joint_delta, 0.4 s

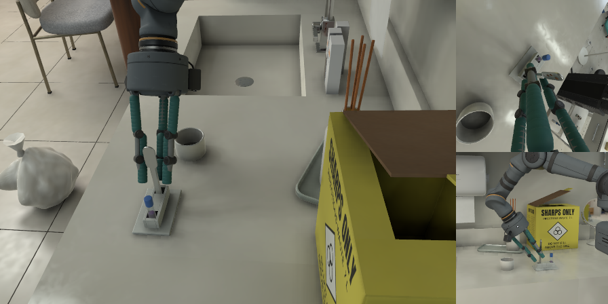R joints -40 -11 63 78 -47 84 40, 460 272 59, -1 -59 -81, 1 -81 59, 32. Torso joints 844. Base. Camera 663 -228 540, -12 75 -65, 99 11 -6

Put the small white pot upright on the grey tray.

R486494481479497522489540
